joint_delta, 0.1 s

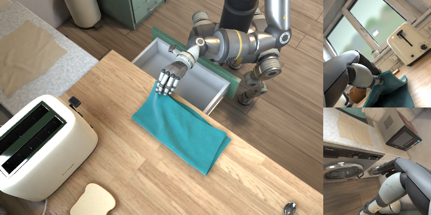R joints 108 23 -92 110 -119 87 -91, 550 23 1115, 1 0 -100, 100 0 1, 81, tips 13 -10 103, 18 89 104, 3 89 105, -11 90 102, -24 88 86. L joints -10 30 21 113 -45 -44 75, 475 553 973, 54 60 -59, -39 -44 -81, 0, tips 12 -35 105, 18 -44 106, 4 -43 106, -11 -39 102, -23 -40 92. Torso joints 265. Camera 481 965 1696, -1 -43 -90, -99 9 -4

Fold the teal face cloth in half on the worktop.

R499500499500499500500500 L497490495493479507515500t508455468i497526485m500513492r500500500l500500500
